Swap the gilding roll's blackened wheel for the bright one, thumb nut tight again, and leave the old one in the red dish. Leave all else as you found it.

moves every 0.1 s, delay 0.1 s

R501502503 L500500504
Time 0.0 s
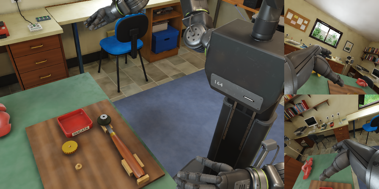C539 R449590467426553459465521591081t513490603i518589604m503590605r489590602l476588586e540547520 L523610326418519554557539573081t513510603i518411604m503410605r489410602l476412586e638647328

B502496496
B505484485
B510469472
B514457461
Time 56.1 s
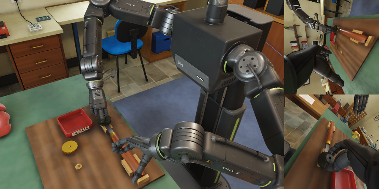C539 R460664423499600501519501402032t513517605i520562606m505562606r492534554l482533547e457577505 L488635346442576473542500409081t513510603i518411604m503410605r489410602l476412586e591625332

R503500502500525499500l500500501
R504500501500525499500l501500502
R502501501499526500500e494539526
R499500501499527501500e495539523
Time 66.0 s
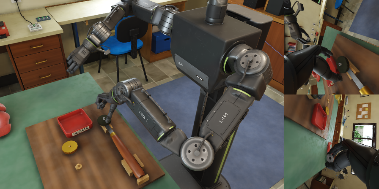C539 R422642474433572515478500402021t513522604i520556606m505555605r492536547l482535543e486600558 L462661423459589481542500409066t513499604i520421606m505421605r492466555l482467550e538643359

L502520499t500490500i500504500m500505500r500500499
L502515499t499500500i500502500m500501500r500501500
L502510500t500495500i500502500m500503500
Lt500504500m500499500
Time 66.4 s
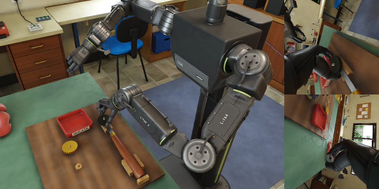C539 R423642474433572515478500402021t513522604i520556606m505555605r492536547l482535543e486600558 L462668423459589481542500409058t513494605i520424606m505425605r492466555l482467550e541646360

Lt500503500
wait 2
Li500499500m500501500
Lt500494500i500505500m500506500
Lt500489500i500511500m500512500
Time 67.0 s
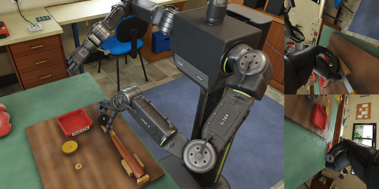C539 R423642474433572515478500402021t513522604i520556606m505555605r492536547l482535543e486600558 L462669423459589481542500409061t513497605i520423606m505424605r492467555l482467550e541646360

Lt500489500
Lt500501500i500498500m500501500
Lt501493500i500499500m500503499r500499499
Lt501485498i500503499m500506498r500500497l501500498
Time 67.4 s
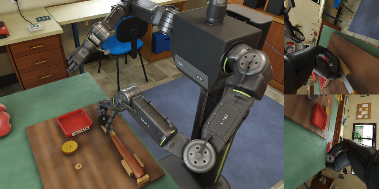C539 R422642474433572515478500402021t513522604i520556606m505555605r492536547l482535543e486600558 L462669423459589481542500409051t513493605i520428606m505429606r492466555l482467550e541646360

Lt501482498i500507500m500509498
hold
Lt501482497i499510499m500513497r500500498l501500498
Lm500513498r500500498
Li499509499r500500498l500500498
hold
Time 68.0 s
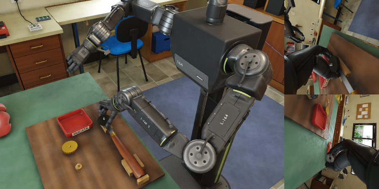C539 R422642474433572515478500402021t513522604i520556606m505555605r492536547l482535543e486600558 L462669423459589481542500409048t513491604i520430605m505430605r492467551l482467546e541646360

Lm500511498r500500498l500500498
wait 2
L501497499r500499498l500499499
L501493499
L501488500
L501485500
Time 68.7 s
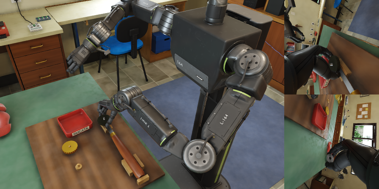C539 R422642474433572515478500402021t513522604i520556606m505555605r492536547l482535543e486600558 L462668423459589481542500409048t513491604i520430605m505430605r492466548l482466543e540645360

L501482500r499499499l500499499
L501480500
L501478500
L502480500
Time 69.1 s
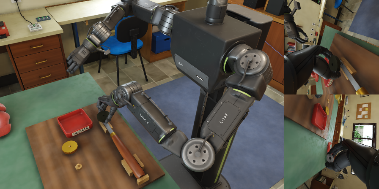C539 R422642474433572515478500402021t513522604i520556606m505555605r492536547l482535543e486600558 L462663423459589481542500409048t513491604i520430605m505430605r491465547l482465543e539643359

L502485500
hold
hold
Lt499481497r500499500
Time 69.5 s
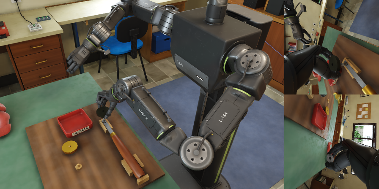C539 R422642474433572515478500402021t513522604i520556606m505555605r492536547l482535543e486600558 L462658423459589481542500409048t513491604i520430605m505430605r491465547l482465543e537641359

hold
hold
L494500499501500499500
L483500498502500497500
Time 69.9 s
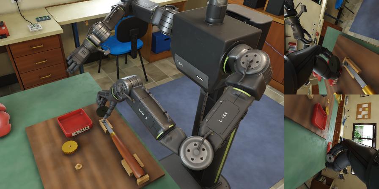C539 R422642474433572515478500402021t513522604i520556606m505555605r492536547l482535543e486600558 L462657423459589481542500409048t512491604i520430605m505430605r491464547l482465543e537641359

L466500498503500494500e474480510
L450500497504499492500e463470516
L440500496505498490500
L435500495506497489500
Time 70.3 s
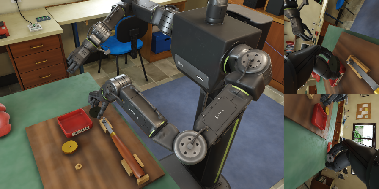C539 R423642474433572515478500402021t513522604i520556606m505555605r492536547l482535543e486600558 L450658423466592484542500409048t512491604i520430605m505430605r491464547l482465543e527634364

L446506496505498491500
L464514498
L481516499t501481497
L493511499
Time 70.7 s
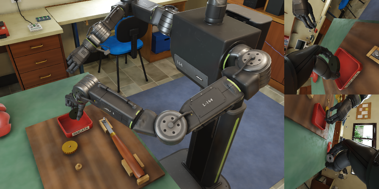C539 R422642474433572515478500402021t513522604i520556606m505555605r492536547l482535543e486600558 L434660422476596488544499410048t512491604i520430605m505430605r491464547l482465543e519629373

hold
L501502499
hold
hold
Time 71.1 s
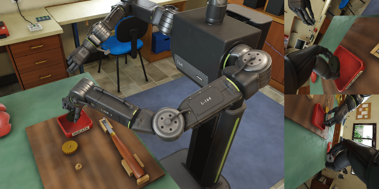C539 R423642474433572515478500402021t513522604i520556606m505555605r492536547l482535543e486600558 L432663422475596488544500410048t512491604i520430605m505430605r491464547l482465543e518629376

L502509500
L502517500
L502523500
L502523500t502481497
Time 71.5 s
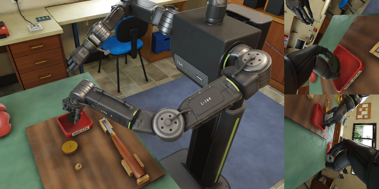C539 R423642474433572515478500402021t513522604i520556606m505555605r492536547l482535543e486600558 L432666422475596488544500410048t512491604i520430605m505430605r491464547l482465543e519631376

L502518500
L502513500e499499500
L502507500
hold
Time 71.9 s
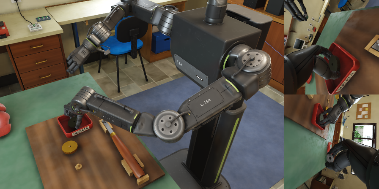C539 R422642474433572515478500402021t513522604i520556606m505555605r492536547l482535543e486600558 L432672422475596488544500410048t513491604i520430605m505430605r491464547l482465543e519633377

hold
hold
Lt500485499i499506500m500509499
L501498500t500495500i500502500m500503500
L501488500t500501500i500499500m500499500
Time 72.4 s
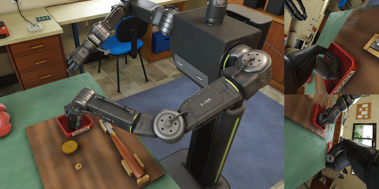C539 R422642474433572515478500402021t513522604i520556606m505555605r492536547l482535543e486600558 L432672422475596488544500410049t513492605i520430605m505430606r491464547l482465543e519632376

L502476498t500501500i500499500m500499500
L503465489499498502500t500501500i500498500m500498500
L504462476498495504500t500503500i500497500m500497500r500500501l500500501
L506472458496492507500t500508500i500492500m500492500r500500503l500501502
